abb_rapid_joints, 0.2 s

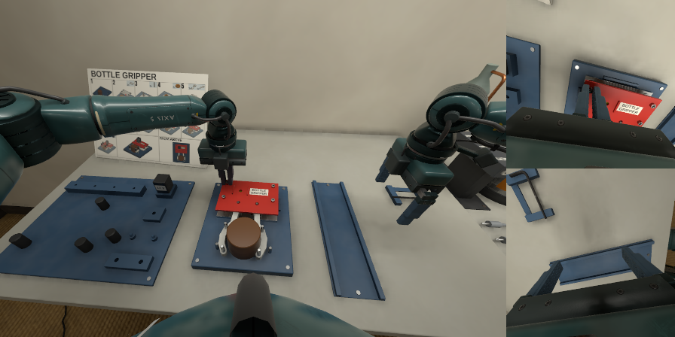R joints 95 69 -91 115 -87 93 -39, 400 -310 937, 0 0 -100, -100 9 0, 110. L joints 94 22 -100 85 -85 82 -120, 499 72 890, 0 0 -100, -5 -100 0, 8. Torso joints 345. Base. Head 0 42. Camera 113 0 1280, 74 0 -67, 0 -100 0
T_ROB_R: MoveAbsJ [94.8,69.2,-90.8,115.1,-86.8,92.6,-38.8], vmax, fine, tool0;
T_ROB_R: g_MoveTo 110.0;
T_ROB_L: MoveAbsJ [94.5,22.0,-100.3,85.2,-85.0,81.7,-120.4], vmax, fine, tool0;
T_ROB_L: g_MoveTo 7.9;
Set_torso [344.9];
Set_base [0.0,0.0,0.0];
Set_head [0.1,42.0];

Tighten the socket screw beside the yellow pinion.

T_ROB_L: g_MoveTo 22.9;
Set_base [0.1,0.1,0.0];
Set_head [-0.1,42.0];
